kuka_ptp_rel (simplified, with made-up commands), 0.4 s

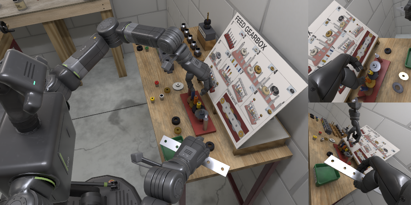R joints 105 59 -81 118 -97 43 -161, 508 -107 138, 25 28 -93, 62 69 37, 26, tips 15 25 124, 24 66 125, 6 67 124, -10 43 56, -22 42 51. L joints 118 42 -93 90 92 -65 21, 594 151 143, 0 0 -100, -87 50 0, 22, tips 15 -29 124, 24 -66 125, 6 -66 125, -10 -40 66, -21 -39 59. Torso joints 189. Base. Camera 404 -448 782, 2 67 -74, 98 -14 -10

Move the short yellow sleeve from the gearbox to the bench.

R: PTP_REL {A1 -0.03, A2 0.03, A3 0.07, A4 -0.07, A5 0.42, A6 -0.06, A7 -0.51}
R: GRIP(11.5)
L: PTP_REL {A1 -2.64, A2 -1.53, A3 -0.73, A4 1.01, A5 -3.28, A6 2.43, A7 2.98}
L: GRIP(23.9)
